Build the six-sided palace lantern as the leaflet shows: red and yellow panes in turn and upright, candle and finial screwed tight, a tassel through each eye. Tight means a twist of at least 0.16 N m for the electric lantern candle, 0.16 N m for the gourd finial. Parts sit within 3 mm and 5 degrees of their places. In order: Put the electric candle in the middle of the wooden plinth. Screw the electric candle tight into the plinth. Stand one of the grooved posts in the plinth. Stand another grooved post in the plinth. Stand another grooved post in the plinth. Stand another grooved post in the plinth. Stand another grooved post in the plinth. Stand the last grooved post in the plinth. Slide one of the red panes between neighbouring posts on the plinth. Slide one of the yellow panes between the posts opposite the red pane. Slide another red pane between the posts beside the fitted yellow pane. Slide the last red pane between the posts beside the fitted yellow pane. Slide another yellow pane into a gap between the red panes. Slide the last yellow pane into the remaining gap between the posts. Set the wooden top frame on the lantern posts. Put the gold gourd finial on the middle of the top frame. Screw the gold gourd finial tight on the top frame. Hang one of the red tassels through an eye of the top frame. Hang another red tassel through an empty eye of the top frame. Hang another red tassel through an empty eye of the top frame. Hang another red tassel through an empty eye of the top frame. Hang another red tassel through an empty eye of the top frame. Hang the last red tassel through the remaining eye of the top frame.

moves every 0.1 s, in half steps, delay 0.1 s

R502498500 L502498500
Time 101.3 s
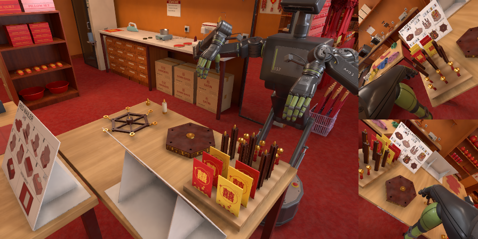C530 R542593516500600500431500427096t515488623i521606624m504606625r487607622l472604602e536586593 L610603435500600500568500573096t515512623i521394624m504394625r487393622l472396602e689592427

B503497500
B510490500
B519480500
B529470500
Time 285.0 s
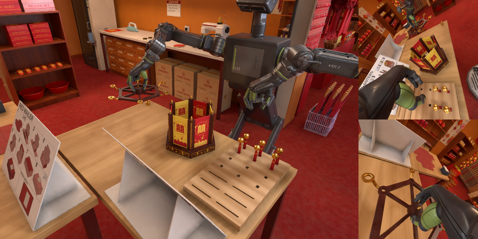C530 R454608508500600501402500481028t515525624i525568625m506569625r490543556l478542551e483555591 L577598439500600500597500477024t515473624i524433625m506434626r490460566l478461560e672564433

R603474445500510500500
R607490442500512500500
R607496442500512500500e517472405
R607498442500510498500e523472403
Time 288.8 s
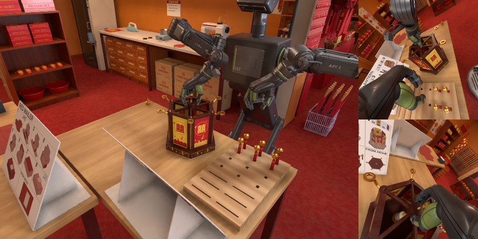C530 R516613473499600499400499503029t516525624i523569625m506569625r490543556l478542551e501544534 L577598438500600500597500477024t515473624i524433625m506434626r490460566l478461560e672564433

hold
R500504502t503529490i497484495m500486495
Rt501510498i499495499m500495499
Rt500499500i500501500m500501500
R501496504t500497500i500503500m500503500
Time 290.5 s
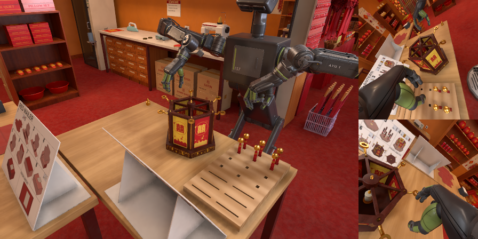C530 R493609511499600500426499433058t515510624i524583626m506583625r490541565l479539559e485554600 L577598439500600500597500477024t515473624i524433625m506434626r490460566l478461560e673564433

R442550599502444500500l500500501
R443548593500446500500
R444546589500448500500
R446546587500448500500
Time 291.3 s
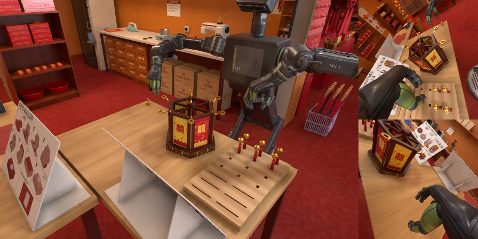C530 R471629547500600500490500400058t515510624i524583626m506583625r490540566l479539560e505578637 L577598439500600500597500477024t515473624i524433625m506434626r490460566l478461560e672564433

R442550595500442500500
R440550596500440502500
R443548593502442502500
R452540576502452502500
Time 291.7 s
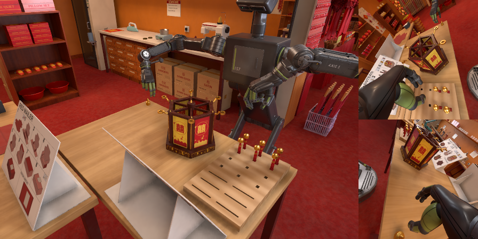C530 R457641570501600500536500407058t515510624i524583626m506583625r490540566l479539560e503578635 L576598439500600500597500477024t515473624i524433625m506434626r490460566l478461560e672565433

R464534558502462502500
R481530535502478502500
R493526515502490500500
R499514504502496500500
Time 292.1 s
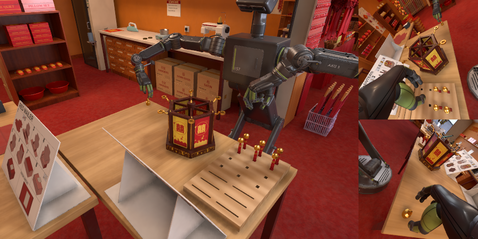C530 R452648579501600500553500415057t515510624i524583626m506583625r490540566l479539560e497575629 L576598439500600500597500477024t515473624i524433625m506434626r490460566l478461560e672565433

hold
hold
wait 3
R504498499
hold
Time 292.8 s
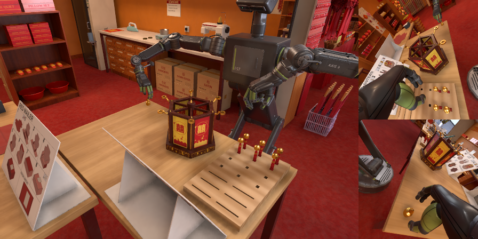C530 R452649579500600501553500415057t515510624i524583626m506583625r490540566l479539560e497575629 L576598439500600500597500477024t515473624i524433625m506434626r490460566l478461560e672565433

R502496498
hold
hold
R502524500
R502548500
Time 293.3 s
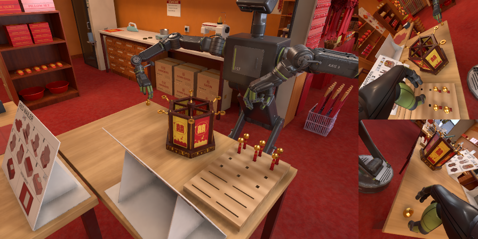C530 R452649578500600500553500415057t515510624i524583626m506583625r490540566l479539560e496575628 L576598439500600500597500477024t515473624i524433625m506434626r490460566l478461560e672565433

R502556500
R502548500e487510483 Le500500498
R502528500
hold
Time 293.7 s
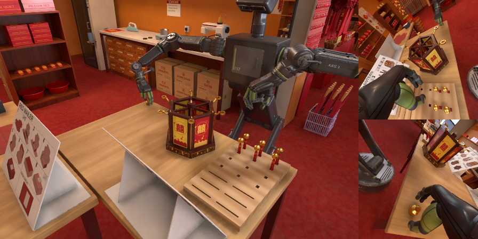C530 R452661578501600501553500416057t515510624i524583626m506583625r490540566l479539560e494576624 L576598439500600500597500477024t515473624i524433625m506434626r490460566l478461560e672565433

hold
hold
R502500500t500506500i500495500m500494500
Rt500512500i500488500m500488500
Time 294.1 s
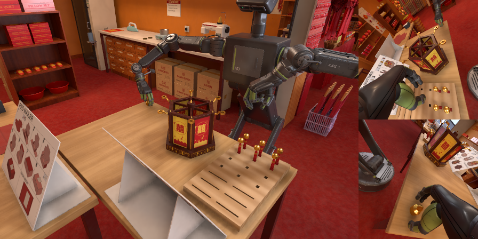C530 R452661578500600500553500415057t515510624i524583626m506583625r490540566l479539560e494576624 L576598439500600500597500477024t515473624i524433625m506434626r490460566l478461560e672565433

R502500500t500512500i500488500m500488500
Rt500511500i500487500m500488500
Rt500510500i500486500m500487500
Rt500510500i500493500m500489500
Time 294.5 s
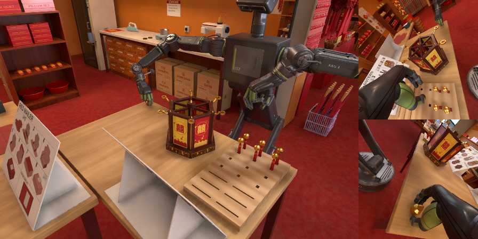C530 R452662578500600500553500415028t515524624i524568626m506568626r490540566l479539560e494576624 L576598439500600500597500477024t515473624i524433625m506434626r490460566l478461560e672565433

R502494500t500509500i500493500m500494500
R502488500t501507498i499494498m500497498
R505472495t502522492i498487495m500490494r500501498l500500498
R511454488500498500500t504534485i496481492m499484491r500500497l501500497
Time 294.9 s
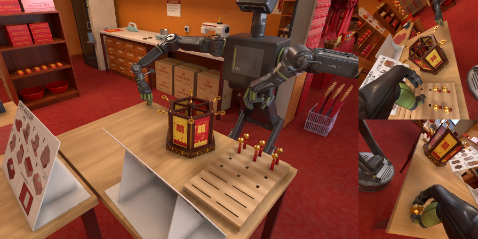C530 R452660578501600501553500415020t515527625i524562626m506562626r490540566l479539560e494576625 L576598439500600500597500477024t515473624i524433625m506434626r490460566l478461560e672565433

R525442466500492500500t504536483i496481492m499484491r500500497
R538438444500488500500t505536483m499484492r500500497l501501497
R548436424500484500500i497480492r500500497
R556436415500482500500r500500497l500500498
